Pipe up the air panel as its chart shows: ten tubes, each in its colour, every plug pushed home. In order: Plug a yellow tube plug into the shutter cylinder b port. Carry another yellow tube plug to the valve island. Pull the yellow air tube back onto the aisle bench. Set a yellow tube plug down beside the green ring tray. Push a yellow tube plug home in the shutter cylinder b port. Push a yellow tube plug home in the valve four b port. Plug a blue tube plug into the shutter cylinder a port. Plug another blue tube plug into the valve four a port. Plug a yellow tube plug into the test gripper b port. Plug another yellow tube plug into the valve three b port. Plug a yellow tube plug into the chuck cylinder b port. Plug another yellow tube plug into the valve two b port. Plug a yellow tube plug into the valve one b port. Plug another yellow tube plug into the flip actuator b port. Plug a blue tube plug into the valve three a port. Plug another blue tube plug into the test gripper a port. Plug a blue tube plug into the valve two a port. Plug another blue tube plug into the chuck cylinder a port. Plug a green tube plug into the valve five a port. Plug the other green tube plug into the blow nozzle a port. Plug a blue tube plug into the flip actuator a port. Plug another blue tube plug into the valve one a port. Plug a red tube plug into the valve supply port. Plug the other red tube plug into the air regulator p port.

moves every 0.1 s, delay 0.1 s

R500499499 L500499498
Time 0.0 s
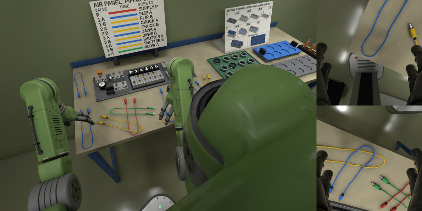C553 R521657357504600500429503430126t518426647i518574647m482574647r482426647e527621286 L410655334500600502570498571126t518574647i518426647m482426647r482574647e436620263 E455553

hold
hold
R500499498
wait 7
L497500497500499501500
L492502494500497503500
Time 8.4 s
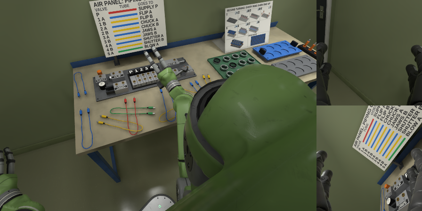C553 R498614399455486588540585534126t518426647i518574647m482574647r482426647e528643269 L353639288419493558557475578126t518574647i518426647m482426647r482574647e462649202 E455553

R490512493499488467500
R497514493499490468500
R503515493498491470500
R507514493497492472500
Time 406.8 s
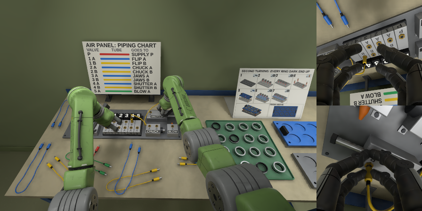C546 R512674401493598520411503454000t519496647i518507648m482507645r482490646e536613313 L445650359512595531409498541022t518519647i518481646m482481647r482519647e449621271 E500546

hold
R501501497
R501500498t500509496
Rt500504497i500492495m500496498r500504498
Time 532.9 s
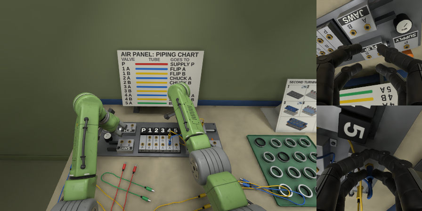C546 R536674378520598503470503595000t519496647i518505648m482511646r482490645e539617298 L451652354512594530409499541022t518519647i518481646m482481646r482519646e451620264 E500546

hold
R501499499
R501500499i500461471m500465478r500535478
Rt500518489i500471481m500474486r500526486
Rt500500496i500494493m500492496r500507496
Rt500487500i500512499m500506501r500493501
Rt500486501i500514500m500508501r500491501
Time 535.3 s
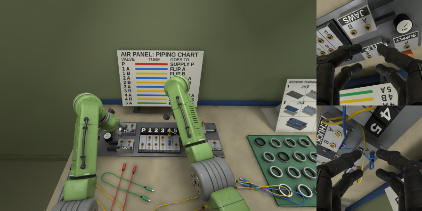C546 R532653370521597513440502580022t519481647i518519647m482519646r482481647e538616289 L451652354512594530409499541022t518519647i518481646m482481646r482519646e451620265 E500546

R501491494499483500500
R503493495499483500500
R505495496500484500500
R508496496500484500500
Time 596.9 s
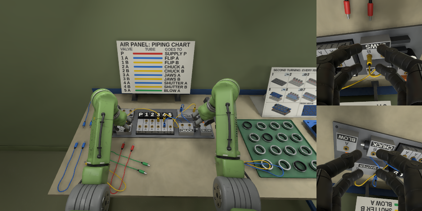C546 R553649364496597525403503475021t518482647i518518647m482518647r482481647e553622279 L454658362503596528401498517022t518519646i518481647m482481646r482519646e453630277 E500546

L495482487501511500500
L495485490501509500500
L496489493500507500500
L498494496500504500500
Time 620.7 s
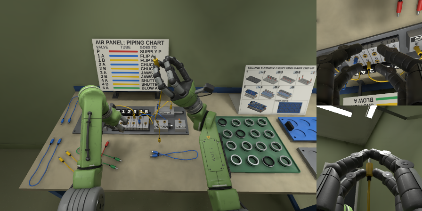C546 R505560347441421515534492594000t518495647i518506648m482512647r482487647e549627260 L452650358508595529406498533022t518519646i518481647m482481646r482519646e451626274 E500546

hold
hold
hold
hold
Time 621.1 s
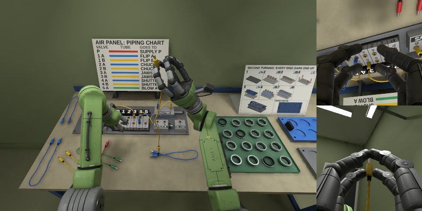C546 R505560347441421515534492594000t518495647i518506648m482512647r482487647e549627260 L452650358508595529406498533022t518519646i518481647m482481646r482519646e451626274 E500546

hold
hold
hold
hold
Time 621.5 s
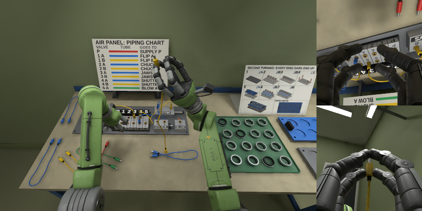C546 R505560347441421515534492594000t518495647i518506648m482512647r482487647e549627260 L452650358508595529406498533022t518519646i518481647m482481646r482519646e451626274 E500546

hold
hold
hold
hold
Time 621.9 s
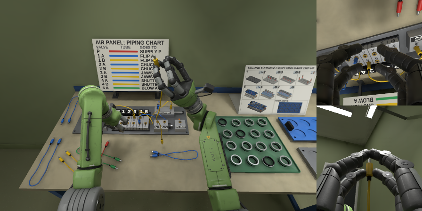C546 R505560347441421515534492594000t518495647i518506648m482512647r482487647e549627260 L452650358508595529406498533022t518519646i518481647m482481646r482519646e451626274 E500546

hold
hold
hold
hold
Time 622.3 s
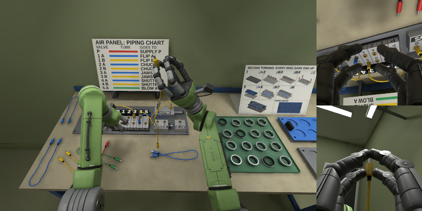C546 R505560347441421515534492594000t518495647i518506648m482512647r482487647e549627260 L452650358508595529406498533022t518519646i518481647m482481646r482519646e451626274 E500546

hold
hold
hold
hold
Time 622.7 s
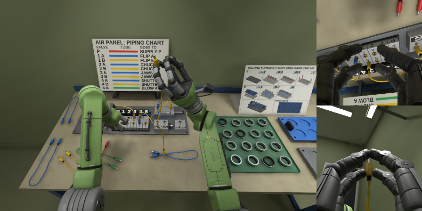C546 R505560347441421515534492594000t518495647i518506648m482512647r482487647e549627260 L452650358508595529406498533022t518519646i518481647m482481646r482519646e451626274 E500546

hold
hold
hold
hold
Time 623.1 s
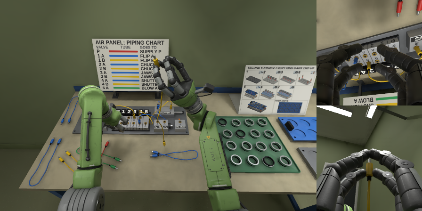C546 R505560347441421515534492594000t518495647i518506648m482512647r482487647e549627260 L452650358508595529406498533022t518519646i518481647m482481646r482519646e451626274 E500546

hold
hold
hold
hold
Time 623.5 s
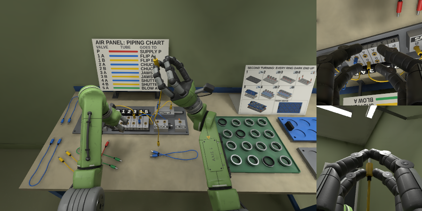C546 R505560347441421515534492594000t518495647i518506648m482512647r482487647e549627260 L452650358508595529406498533022t518519646i518481647m482481646r482519646e451626274 E500546

hold
hold
hold
hold
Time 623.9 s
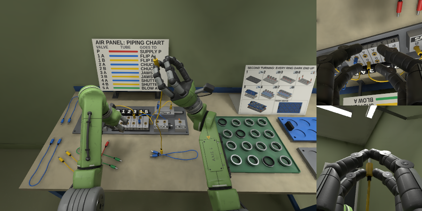C546 R505560347441421515534492594000t518495647i518506648m482512647r482487647e549627260 L452650358508595529406498533022t518519646i518481647m482481646r482519646e451626274 E500546

hold
hold
hold
hold
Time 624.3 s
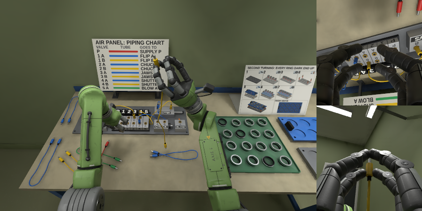C546 R505560347441421515534492594000t518495647i518506648m482512647r482487647e549627260 L452650358508595529406498533022t518519646i518481647m482481646r482519646e451626274 E500546

hold
hold
R499500499
R497501500
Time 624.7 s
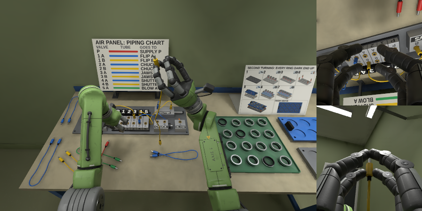C546 R505560347441421515534492594000t518495647i518506648m482512647r482487647e549627260 L452650358508595529406498533022t518519646i518481647m482481646r482519646e451626274 E500546

R495502501
R494502502
R493503502
R493503502
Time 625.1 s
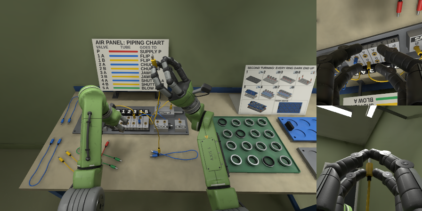C546 R503561348441420515534492594000t518495647i518506648m482512647r482487647e549627261 L452650358508595529406498533022t518519646i518481647m482481646r482519646e451626274 E500546

R493503502
R493503502
R494504502
R494504502
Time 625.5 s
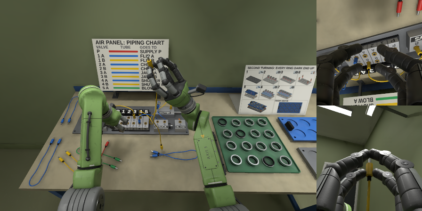C546 R500563350441420515534492594000t518495647i518506648m482512647r482487647e548627263 L452650358508595529406498533022t518519646i518481647m482481646r482519646e451626274 E500546

R494504502
R494503502
R494504501
R494504501
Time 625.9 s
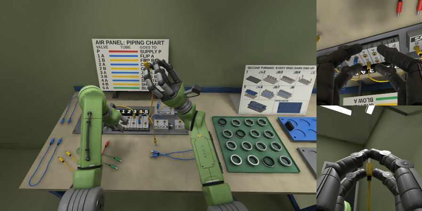C546 R498565351441420515534492594000t518495647i518506648m482512647r482487647e547628264 L452650358508595529406498533022t518519646i518481647m482481646r482519646e451626274 E500546

R494505502
R494505502
R494505502
R494505501
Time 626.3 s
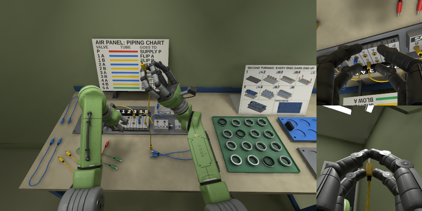C546 R495567353441420515534492594000t518495647i518506648m482512647r482487647e547628265 L452650358508595529406498533022t518519646i518481647m482481646r482519646e451626274 E500546

R495505501
R496505501
R496505501
R495506501
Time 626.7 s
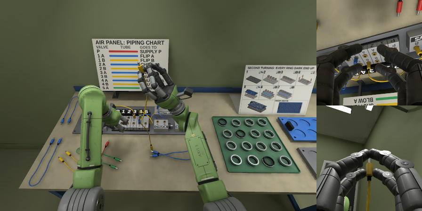C546 R493569354441420515534492594000t518495647i518506648m482512647r482487647e546628266 L452650358508595529406498533022t518519646i518481647m482481646r482519646e451626274 E500546

R495506501
R496506501
R498504500
R498503500
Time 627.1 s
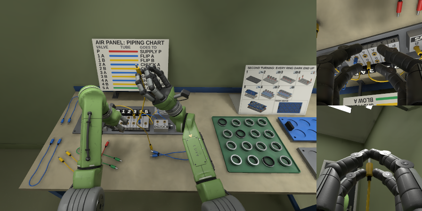C546 R491572355441420515534492594000t518495647i518506648m482512647r482487647e545629267 L452650358508595529406498533022t518519646i518481647m482481646r482519646e451626274 E500546

hold
hold
hold
hold
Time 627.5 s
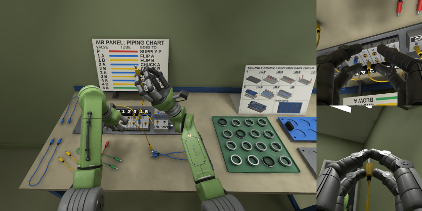C546 R490573355441420515534492594000t518495647i518506648m482512647r482487647e545629268 L452650358508595529406498533022t518519646i518481647m482481646r482519646e451626274 E500546

hold
R501499500 L502502496500501500500
R500499501 L504505493499503500500
R500498502 L506509489499506500500
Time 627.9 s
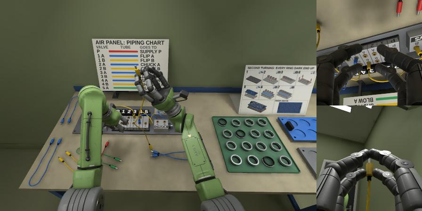C546 R490573355441421515534492594000t518495647i518506648m482512647r482487647e545629268 L452650358508595529406498533022t518519646i518481647m482481646r482519646e451626273 E500546

R500498502 L507511487499507500500
R500499502 L508513486499507500500
R500499502 L509513487499507501500
R500499502 L510514487499508501500
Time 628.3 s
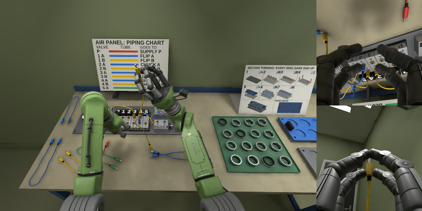C546 R490573357441421515534492594000t518495647i518506648m482512647r482487647e545629270 L455656353511596526410499543022t518519646i518481647m482481646r482519646e452630268 E500546

R500499502 L510515488499508500500
R500499502 L511516490499507500500
R500498502 L512515491500507500500
R500498502 L512515492499507501500
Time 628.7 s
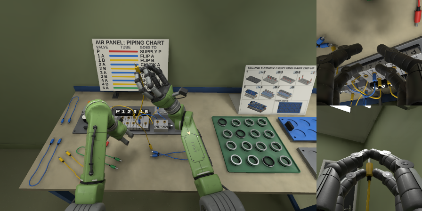C546 R490573358441420515534492594000t518495647i518506648m482512647r482487647e544629271 L458661349513596524414499551022t518519646i518481647m482481646r482519646e452632265 E500546

R500499502 L512515493499507501500
R500499502 L512515493499507501500
R500498502 L512515494499506500500
R500498502 L512516494499506500500
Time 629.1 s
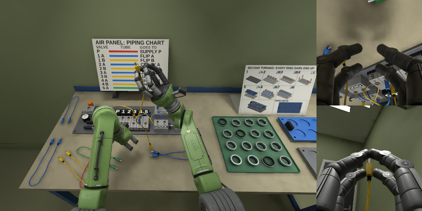C546 R490572359441421515534492594000t518495647i518506648m482512647r482487647e544628272 L463668347514597521420498560022t518519646i518481647m482481646r482519646e453635263 E500546

R500499502 L513515495499506501500
R500499502 L512514496499506501500
R500499502 L512513497500505500500
R500499502 L509511498500504500500
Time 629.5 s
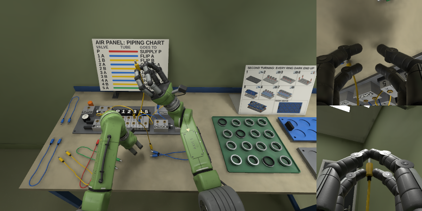C546 R490572361441420515534492594000t518495647i518506648m482512647r482487647e544628274 L468674345514597518425499567022t518519646i518481647m482481646r482519646e454637262 E500546

R500498501 L507507498
L504503499500501500500
R500499499
L500499499
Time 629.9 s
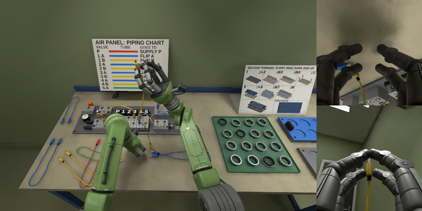C546 R489572362441420515534492594000t518495647i518506648m482512647r482487647e544627275 L471678345515597518428499569022t518519646i518481647m482481646r482519646e455638261 E500546

hold
hold
hold
hold
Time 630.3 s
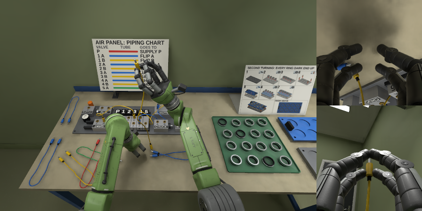C546 R489572362441421515534492594000t518495647i518506648m482512647r482487647e544628275 L471678345515597518428499569022t518519646i518481647m482481646r482519646e455638261 E500546

hold
hold
L501499497498498500500
L502499495496495500500
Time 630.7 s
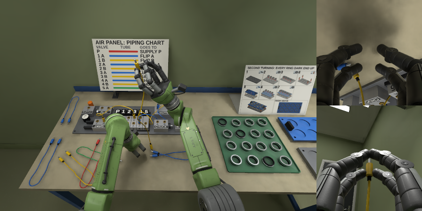C546 R489572362441421515534492594000t518495647i518506648m482512647r482487647e544628275 L471678345515597518428499569022t518519646i518481647m482481646r482519646e455638261 E500546

L504499494494491499500
L506499493493488498500
L506498493492488498500
L507499494492488499500
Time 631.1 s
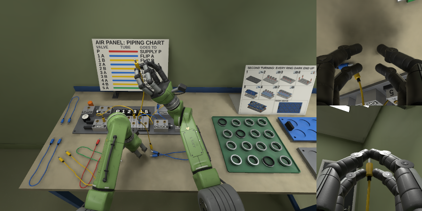C546 R489572362441421515534492594000t518495647i518506648m482512647r482487647e544628275 L473678342515598511419506558022t518519646i518481647m482481646r482519646e455635263 E500546

L508499495492487499500
L509499496492487498500
L509499497491488498500
L509499497491488498500
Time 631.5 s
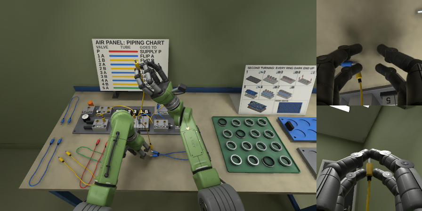C546 R489572362441421515535492594000t518495647i518506648m482512647r482487647e544628275 L476677340515599503411513544022t518519646i518481647m482481646r482519646e456633265 E500546

L510500498492488498500
L511500499492488499500
L512500500492488499500
L512501500492487498500
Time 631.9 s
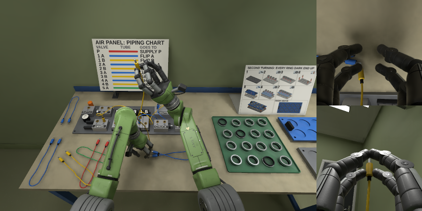C546 R489572362441421515535492594000t518495647i518506648m482512647r482487647e544628275 L481677339518598493405519526022t518519646i518481647m482481646r482519646e457629269 E500546

L512502500492488498500
Re500499501 L512501501493489498500e504497513
L511500501494491499500
L508500501496493499500
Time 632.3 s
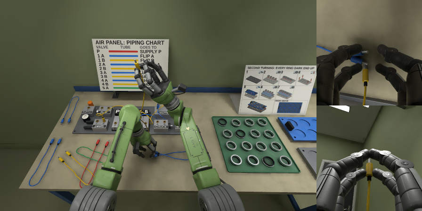C546 R489572362441421515535492594000t518495647i518506648m482512647r482487647e544627275 L487678338522596485403523506022t518519646i518481647m482481646r482519646e459627274 E500546

hold
hold
L500499499500500500500
hold
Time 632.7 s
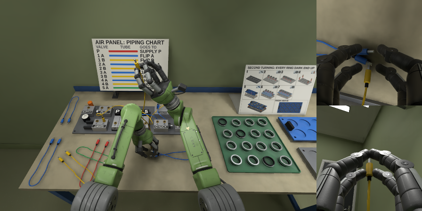C546 R489571362441421515534492594000t518495647i518506648m482512647r482487647e544627274 L489678339524596483403524499022t518519646i518481647m482481646r482519646e459626276 E500546

L500500499
hold
hold
hold
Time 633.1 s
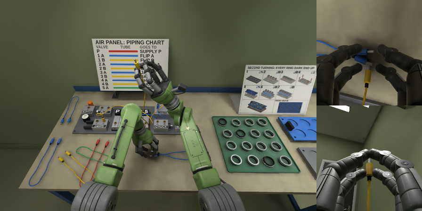C546 R489571362441421515534492594000t518495647i518506648m482512647r482487647e544627274 L489678339524596483403524499022t518519646i518481647m482481646r482519646e459626276 E500546

R501498498 L500499499502501501500
L499499499503502502500
R501497498 L498499500505503503500
R501497498 L497499500506504504500
